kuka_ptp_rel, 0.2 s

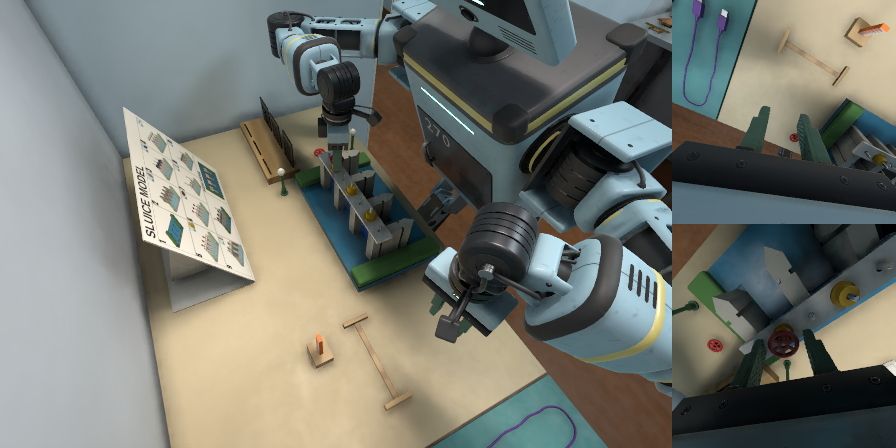R joints 110 45 -82 140 -89 96 119, 322 -158 155, 0 0 -100, 41 91 0, 48. L joints 119 73 -76 129 102 -103 -108, 366 327 233, -1 0 -100, 26 -97 0, 36. Torso joints 420. Base. Camera 628 442 757, -28 -54 -79, -90 44 1

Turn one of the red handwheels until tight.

R: PTP_REL {A1 -0.09, A2 0.00, A3 0.10, A4 0.01, A5 -0.02, A6 0.06, A7 -3.71}
